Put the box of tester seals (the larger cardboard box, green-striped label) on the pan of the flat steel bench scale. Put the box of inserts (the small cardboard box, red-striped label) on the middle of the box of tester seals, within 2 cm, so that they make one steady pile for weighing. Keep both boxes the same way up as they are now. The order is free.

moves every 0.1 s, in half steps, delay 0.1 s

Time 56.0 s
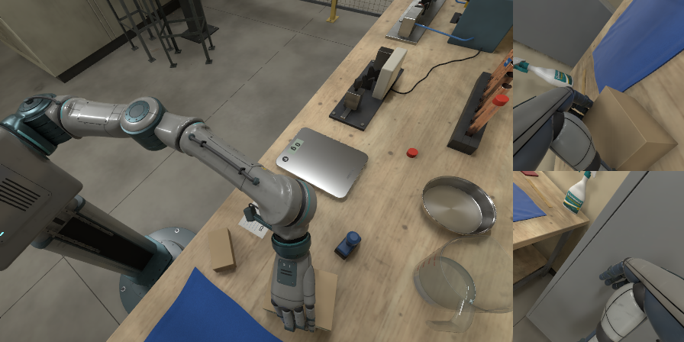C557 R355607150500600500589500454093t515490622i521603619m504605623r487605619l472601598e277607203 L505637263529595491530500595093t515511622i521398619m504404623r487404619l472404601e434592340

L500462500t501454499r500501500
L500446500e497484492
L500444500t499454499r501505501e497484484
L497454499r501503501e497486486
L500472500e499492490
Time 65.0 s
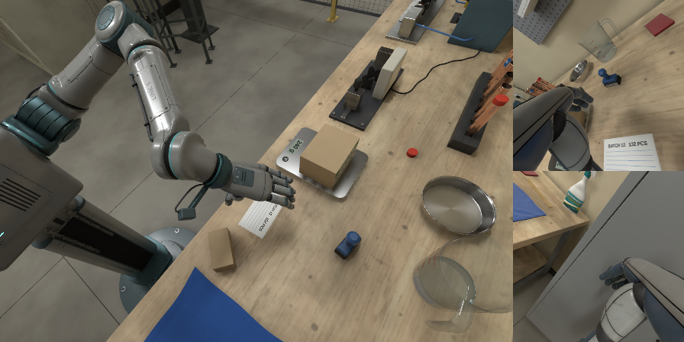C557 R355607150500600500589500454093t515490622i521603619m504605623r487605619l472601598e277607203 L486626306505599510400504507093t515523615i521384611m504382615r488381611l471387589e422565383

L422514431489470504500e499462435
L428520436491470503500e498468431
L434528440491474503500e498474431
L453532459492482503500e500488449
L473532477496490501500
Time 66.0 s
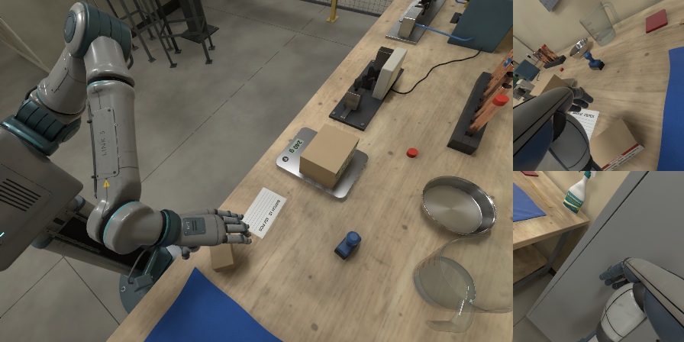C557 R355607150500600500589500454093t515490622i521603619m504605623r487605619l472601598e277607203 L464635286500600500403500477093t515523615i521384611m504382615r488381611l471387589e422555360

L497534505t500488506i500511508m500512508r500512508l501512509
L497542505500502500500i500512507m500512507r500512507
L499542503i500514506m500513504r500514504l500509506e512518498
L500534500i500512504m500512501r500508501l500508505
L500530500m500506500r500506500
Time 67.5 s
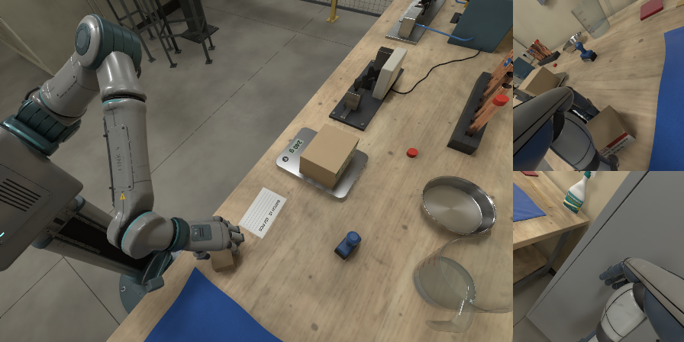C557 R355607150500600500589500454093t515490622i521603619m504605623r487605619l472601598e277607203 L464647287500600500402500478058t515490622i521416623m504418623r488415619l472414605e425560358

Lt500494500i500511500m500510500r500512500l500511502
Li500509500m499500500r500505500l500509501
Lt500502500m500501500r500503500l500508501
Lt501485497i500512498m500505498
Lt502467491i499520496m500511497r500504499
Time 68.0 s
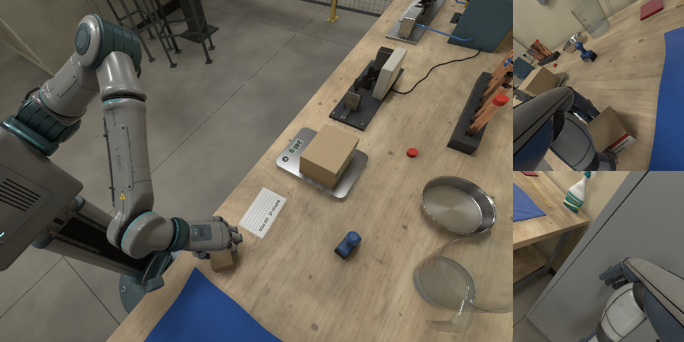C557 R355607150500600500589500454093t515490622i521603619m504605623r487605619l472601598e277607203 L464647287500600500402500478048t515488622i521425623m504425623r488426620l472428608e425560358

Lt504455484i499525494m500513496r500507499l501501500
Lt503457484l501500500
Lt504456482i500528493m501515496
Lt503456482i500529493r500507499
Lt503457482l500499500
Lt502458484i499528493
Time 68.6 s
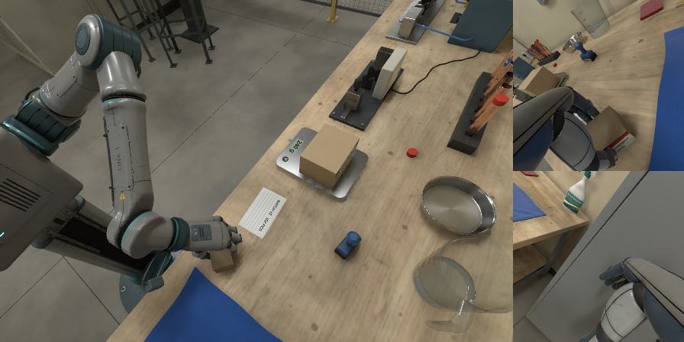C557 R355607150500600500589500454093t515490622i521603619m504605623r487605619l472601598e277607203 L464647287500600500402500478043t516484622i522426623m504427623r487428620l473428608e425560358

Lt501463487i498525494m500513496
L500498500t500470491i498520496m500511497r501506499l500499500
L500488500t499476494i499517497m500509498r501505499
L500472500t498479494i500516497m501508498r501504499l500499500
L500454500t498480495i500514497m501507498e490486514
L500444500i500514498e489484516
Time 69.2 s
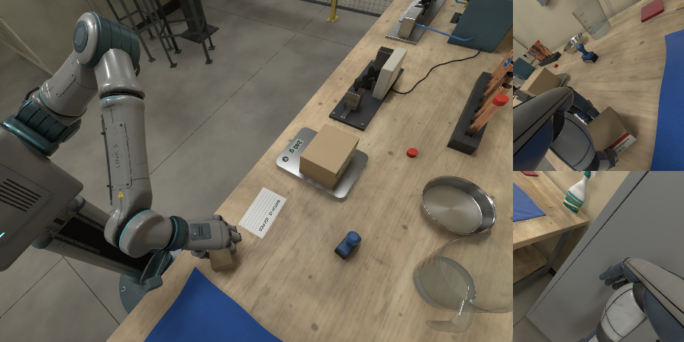C557 R355607150500600500589500454093t515490622i521603619m504605623r487605619l472601598e277608203 L464644287500600500402500478044t516486623i521427623m504427623r488428620l472426608e424558359

L500450500t500469491i500519496m500510497e490484514
L499464498t502457484i499526494m500514496r500506499l500501500
L499480498t503455482i499527493
Lr500507498l500501500
Li500527493l500502500
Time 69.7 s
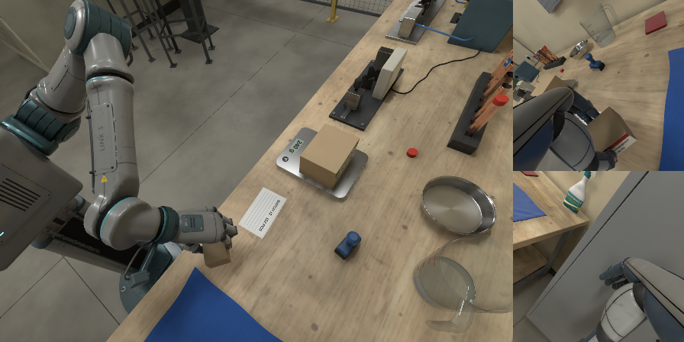C557 R355607150500600500589500454093t515490622i521603619m504605623r487605619l472601598e277607203 L464633287500600500402500478043t515485622i520427623m504427623r488428620l472427608e422555362

Lt502459485i500526494l500503500
L503498503t501465488i500522495m501511496r501505499
L513490513500506500500t500471491i499519496m501510497r501504499
L527480523500512500500t499476494i499515497m500508498r500503500
L545470540500518500500t499480495i499513498m500507499r500502500
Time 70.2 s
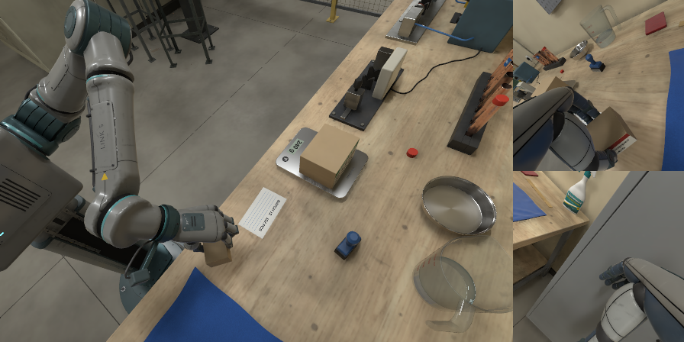C557 R355607150500600501589500454093t515490622i521603619m504605623r487605619l472601598e277607203 L465632288500600500402500480043t515485623i521427623m504427623r488428619l472429608e422555364

L559464552498524501500t499481495e501532578
L566466558498526501500t499479495r500503499e500542582
L570470563499528498500t500471491i500518496m501510497r500504499e496542575
L572474564499528498500t501464488i500522495m501512496r500505499l500502500e494542563
L572476564500528500500t502461486i500523494e494540552
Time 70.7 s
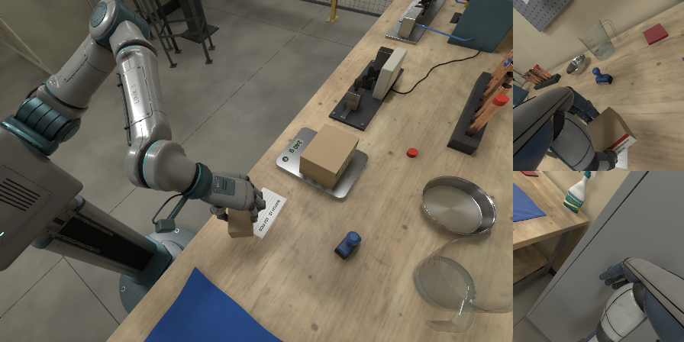C557 R355607150500600500589500454093t515490622i521603619m504605623r487605619l472601598e277607203 L481624302500600500400500502044t515486623i521427623m504427624r487428619l472429608e421563383

L575480566502528499500t503457483i499526494m500513496r501506499l500503500e495538542
L575482566499528498500t503455482i499526493m500514496
L574484564499528498500t502458484m500513496
L575484566500528500500t501462486i500524494m501512496r500505499
L574486564502528499500t500468490i500520496m501510497r500504499l501502500
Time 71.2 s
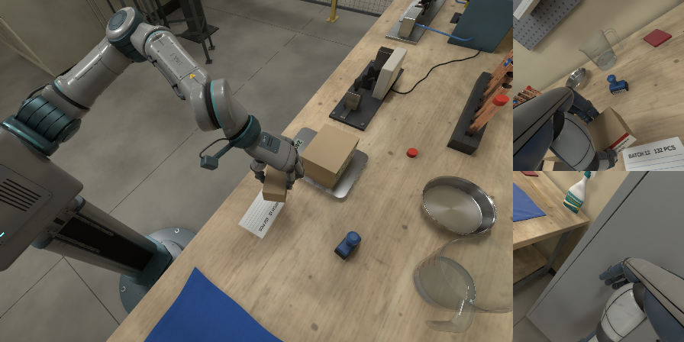C557 R355607150500600500589500454093t515490622i521603619m504605623r487605619l472601598e277608203 L501618319500600500404500528043t516485623i520427623m504428623r488428619l472430608e420573393

L575488566501528497500t499473493i500517497m500508498r500503499
L575490566499528498500t498477494i500515498m500507498
L575494566499528498500t498480495i500513498r500502500l500501500
L569502561501526497500t498482495i500512498m500506498r500501500
L563510555502524499500t498479495i500513498r500502500
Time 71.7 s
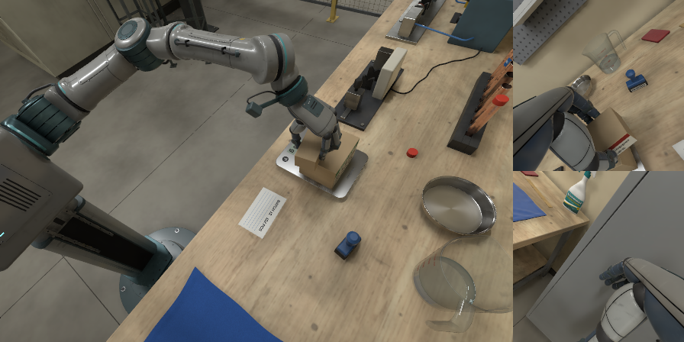C557 R355607150500600500589500454093t515490622i521603619m504605623r487605619l472601598e277607203 L522616337500600500415500552044t515486623i521427624m504427623r488428619l473429608e425577388

L545518540502516499500t499472492i499517497m500509498r500503499
L525526523501508497500t501461486i499524494m501512496r501505499l500502500
L510526511t502457484i499525494m501513496r501506499
L504524505t502458484r500505499
L501514502t502459485r500505499l500503500
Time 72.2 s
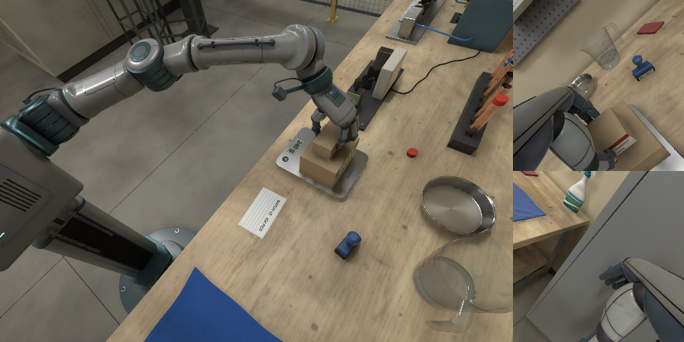C557 R355607150500600500589500454093t515490622i521603619m504605623r487605619l472601598e277607203 L532621346500600500423500563043t515486622i521428623m504428623r488428619l472429608e431582377

Lt502462487i500523495m500512497
Lt501466489i500521495m500511497r500504499
Lt500471491i500518496m500509497l501502500
Lt500478495i499514498m500507498r500503500
Lt500491499i500505500m500503500r500501500l500501500
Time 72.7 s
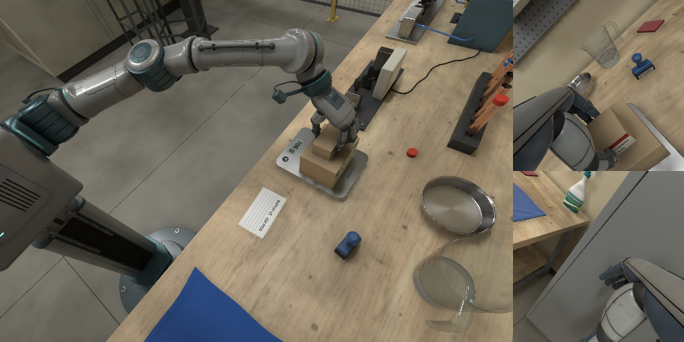C557 R355607150500600500589500454093t515490622i521603619m504605623r487605619l472601598e277608203 L532623346500600500422500563043t515486623i521427623m504427623r487428619l472429608e431583378

Lt500501500i500499500m500499500r500499500l500499500
Lt500503500i500498500m500497500r500497500l500498500
Lt500504499i500496499m500495499r500495500l500496500
L501504502500500500500t500511499i500484499m500486500r500486500l500486497
Lt500515499i500479498m500480500r500481500l500482496
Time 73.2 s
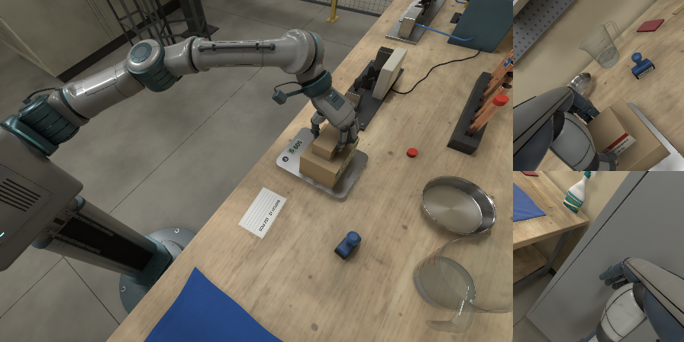C557 R355607150500600500589500454093t515490622i521603619m504605623r487605619l472601598e277608203 L532623346500600500422500563050t515489623i521424623m504424623r487425620l472426608e431583378

Lt500509500i500484498m500484500
Lt500503500i500494499m500492499r500491500l500492497
L500498500t500499500l500495498
L500496500t500499500
L500484500t500499500
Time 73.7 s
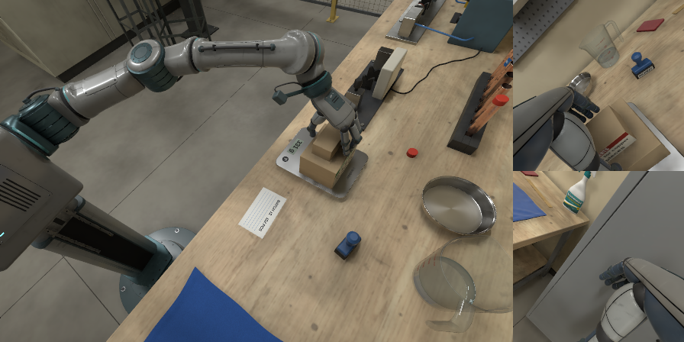C557 R355607150500600500589500454093t515490622i521603619m504605623r487605619l472601598e277607203 L532623346500600500422500563081t515501622i521405622m503405623r487405620l472407603e431583378

L500466500
L492442501
L481426500e492476509
L461428503
L437438502
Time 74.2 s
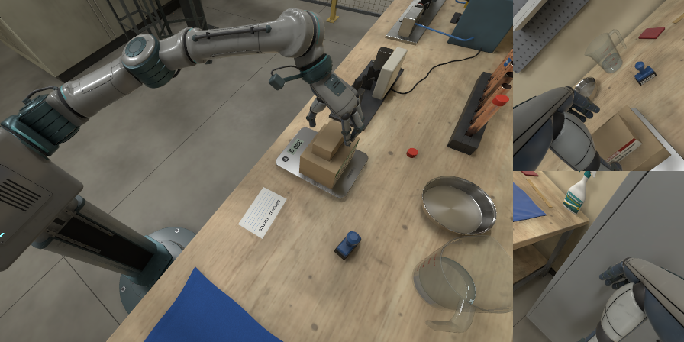C557 R355607150500600500589500454093t515490622i521603619m504605623r487605619l472601598e277607203 L530612346500600500422500563080t515500622i521405622m503405623r487404620l472406602e430579378

L423450504
L423464504
L439476501
L460486501
L479494501
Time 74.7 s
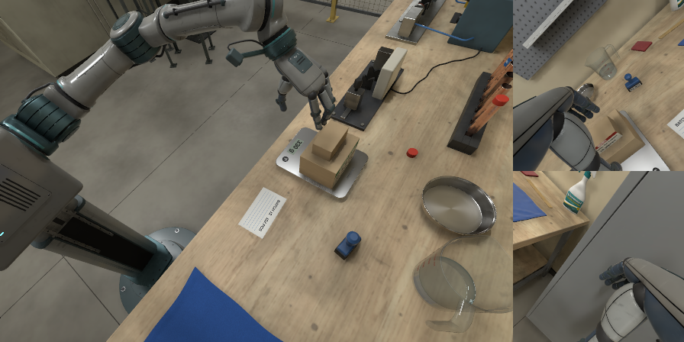C557 R355607150500600500589500454093t515490622i521603619m504605623r487605619l472601598e277607203 L512599347502600501422501563080t515500622i521405622m503405623r487404620l472406602e419576397

L492498501
hold
hold
hold
hold
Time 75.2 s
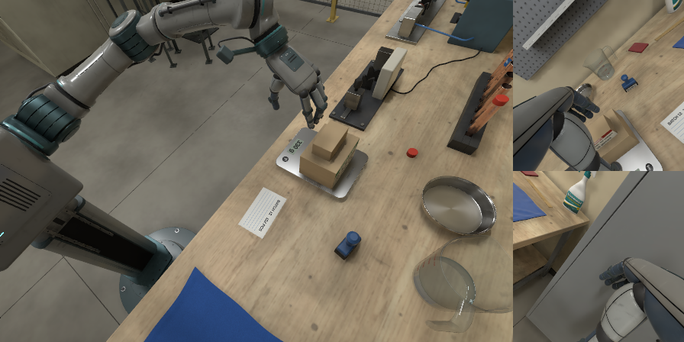C557 R355607150500600500589500454093t515490622i521603619m504605623r487605619l472601598e277607203 L510598347501600501422500563080t515500622i521405622m503405623r487404620l472406602e418576399

hold
hold
hold
hold
hold
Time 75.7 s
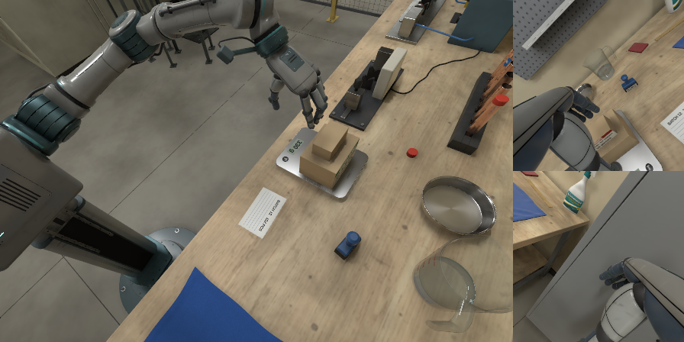C557 R355607150500600500589500454093t515490622i521603619m504605623r487605619l472601598e277607203 L510598347501600501422500563080t515500622i521405622m503405623r487404620l472406602e418576399

done
